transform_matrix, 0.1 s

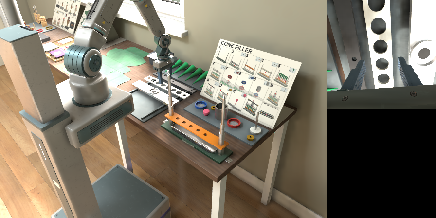R 515 6 71, 0 0 -100, -100 10 0, 56. Base. Camera -469 -913 832, 59 57 -58, 66 -75 -7
matrix: -0.098 -0.995 -0.002 0.515 -0.995 0.098 0.004 0.006 -0.004 0.002 -1.000 0.071; gripper: 0.056
base: 0.000 0.000 0.000

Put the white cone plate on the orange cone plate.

matrix: -0.098 -0.995 -0.002 0.514 -0.995 0.098 0.004 0.005 -0.004 0.002 -1.000 0.061
